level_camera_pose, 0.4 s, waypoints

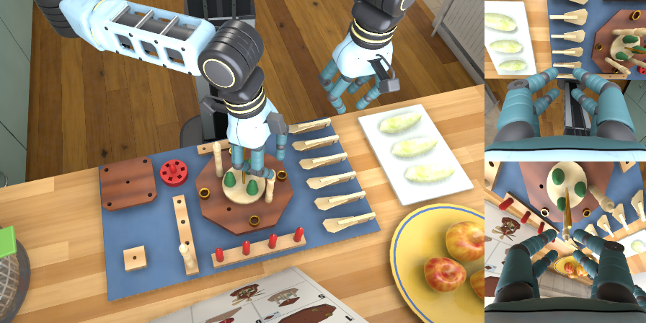R 37 555 330, 24 96 -13, 48 0 88, 23, tips 19 -20 131, 19 20 131, -19 20 131, -19 -20 131. L 183 509 432, 0 100 0, -97 -1 -25, 20, tips 19 18 131, 19 -18 131, -19 -17 131, -19 18 131. Base. Camera 738, 0 86 51, 100 0 0
R509639333524596487548500588023t500500500i500500500m500500500r500500500 L546627358500600500403499475020t500500500i500500500m500500500r500500500 B500500500

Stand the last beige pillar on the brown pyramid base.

R505634322524596485553500585023
